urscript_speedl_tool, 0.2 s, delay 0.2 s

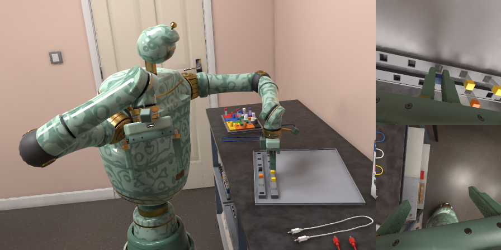R -113 402 849, 11 95 -29, -93 -1 -37, 110. L 260 649 1310, -1 100 -1, -14 -1 -99, 12. Base. Camera 702, -3 33 94, 100 9 0

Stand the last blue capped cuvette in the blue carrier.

speedl(in_tool([0.000, 0.000, 0.000, 0.00, 0.00, 0.00]), a=5) # right
rq_move(0) # right
speedl(in_tool([0.004, -0.018, -0.143, 0.00, 0.00, 0.00]), a=5) # left
rq_move(255) # left
set_base([0.000, 0.000, 0.00])
